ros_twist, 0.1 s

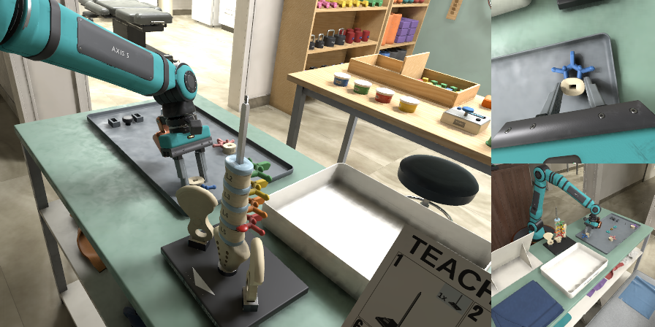R 708 154 784, 4 -39 -92, -100 -8 0, 41. Camera 337 -446 1268, 56 65 -52, 79 -60 10

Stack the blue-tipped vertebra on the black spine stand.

twist: {linear: {x: -0.003, y: -0.003, z: 0.023}, angular: {x: 0.00, y: 0.00, z: 0.00}}
gripper: {position: 0.031}
